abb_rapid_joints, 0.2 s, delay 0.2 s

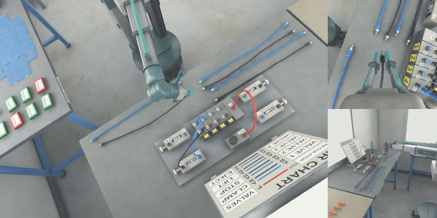R joints 16 89 144 144 32 -99 52, 764 -85 66, -1 55 -83, 92 33 21, 11. Torso joints 630. Base. Camera 1158 -243 1066, -36 1 -93, 51 84 -19
MoveAbsJ [16.4,88.9,143.7,143.7,32.3,-98.7,52.3], vmax, fine, tool0;
g_MoveTo 11.4;
Set_torso [630.0];
Set_base [0.0,0.0,0.0];

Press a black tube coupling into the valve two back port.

MoveAbsJ [15.6,89.3,144.1,144.1,30.4,-97.6,50.3], vmax, fine, tool0;
g_MoveTo 0.0;
Set_base [0.1,0.0,0.0];
